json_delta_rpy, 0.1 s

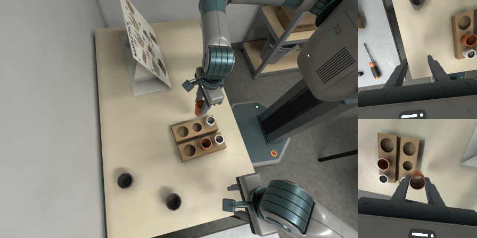R 590 64 156, 0 0 -100, 17 -99 0, 44. L 556 415 177, 0 0 -100, 3 -100 0, 61. Camera 765 365 779, -12 -38 -92, -99 15 6

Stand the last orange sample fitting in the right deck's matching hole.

{"right": {"position": {"x": 0.5, "y": 5.7, "z": -9.5}, "grip": 0.27}}
